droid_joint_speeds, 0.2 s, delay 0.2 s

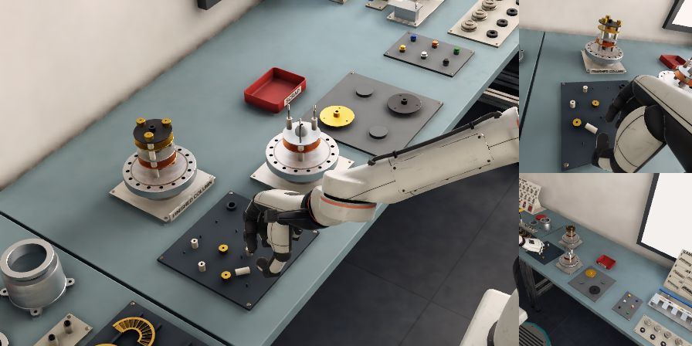R joints -27 -12 129 -56 43 92, 547 167 30, 23 29 -93, 78 -62 0, 11, tips 24 44 155, 25 90 156, 9 62 105, -14 57 94, -30 55 85. Torso joints 335. Base. Camera 3 968 1079, 41 -63 -66, -86 -51 -5

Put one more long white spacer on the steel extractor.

[-0.03, 0.22, -0.14, -0.10, -0.01, 0.17, 0.92, 0.000, 0.000, 0.000, 0.000, 0.000, 0.000, 0.000, 0.000, 0.000, 0.000, 0.000, 0.000, 0.000, 0.000, 0.000, 0.000, 0.000, 0.000, 0.00]
